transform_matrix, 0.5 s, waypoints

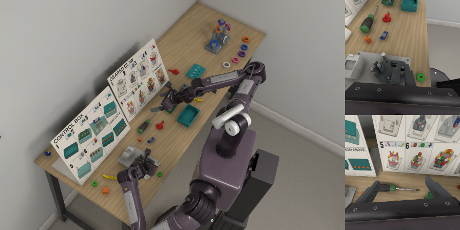R 460 -389 149, 71 -3 -71, -4 -100 0, 110. L 359 -78 66, -9 -71 -70, -99 12 0, 8. Base. Camera 130 810 1674, 12 -60 -79, -93 -35 13
right matrix: 0.706 -0.043 0.707 0.460 -0.034 -0.999 -0.028 -0.389 0.707 -0.004 -0.707 0.149; gripper: 0.110
left matrix: -0.088 -0.992 -0.088 0.359 -0.691 0.125 -0.712 -0.078 0.717 -0.002 -0.697 0.066; gripper: 0.008
base: 0.000 0.000 0.000

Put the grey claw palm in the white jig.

left matrix: -0.108 -0.989 -0.102 0.360 -0.688 0.148 -0.711 -0.078 0.718 -0.006 -0.696 0.057; gripper: 0.000
